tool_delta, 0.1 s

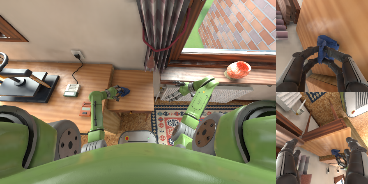R 261 676 349, -48 84 25, -48 -1 -88, 126, tips 18 -74 147, 18 74 147, -18 74 147, -18 -74 147. L -148 748 389, 46 70 54, -45 71 -54, 2, tips 19 8 144, 18 -10 145, -18 -12 146, -18 6 143. Base. Camera 1548, 0 89 45, 100 0 0

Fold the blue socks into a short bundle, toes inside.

R500500500 L500500500500500500513t499512502i500490501m500493500r500513502
